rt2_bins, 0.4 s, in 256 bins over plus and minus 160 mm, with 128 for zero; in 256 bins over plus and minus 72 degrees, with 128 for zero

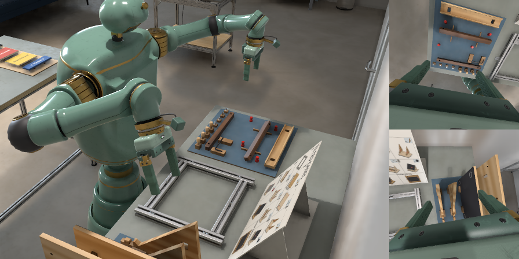R 485 -432 378, 42 -24 -87, 7 -95 29, 110. L 421 387 298, 0 0 -100, 0 -100 0, 110. Base. Camera 861 -1076 1037, -35 75 -56, 90 44 2

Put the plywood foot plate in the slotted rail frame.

0 109 120 121 130 138 118 0 128 128 128 128 128 128 0 128 128 128
